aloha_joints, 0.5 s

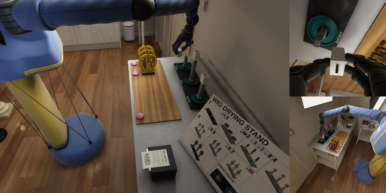R joints 95 26 -107 58 -70 28 -56, 992 -194 971, -3 34 -94, -100 -4 2, 26, tips 0 -25 176, 15 24 178, -15 23 178. Torso joints 740. Base. Camera 335 -1175 1556, 25 69 -68, 93 -37 -2
[1.660, 0.460, -1.859, 1.016, -1.224, 0.496, -0.983, 0.17, 0.000, -0.025, 0.176, 0.015, 0.024, 0.178, -0.015, 0.023, 0.178, 0.740, 0.000, 0.000, 0.000]

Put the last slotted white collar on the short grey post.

[1.648, 0.456, -1.797, 0.937, -1.215, 0.414, -0.739, 0.08, 0.000, -0.007, 0.169, 0.015, 0.010, 0.173, -0.015, 0.008, 0.173, 0.740, 0.000, 0.000, 0.000]
